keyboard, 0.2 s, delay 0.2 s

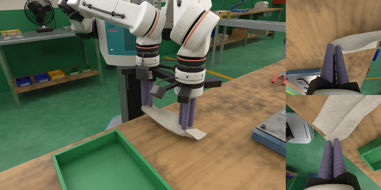R 9 304 536, -1 100 0, 63 0 -78, 9. L 106 304 415, 0 100 0, -63 0 78, 9. Camera 1198, -1 46 89, 100 3 0

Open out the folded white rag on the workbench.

R> a16 r30 s9 e1 x3 L> a18 r31 s12 e1 x2
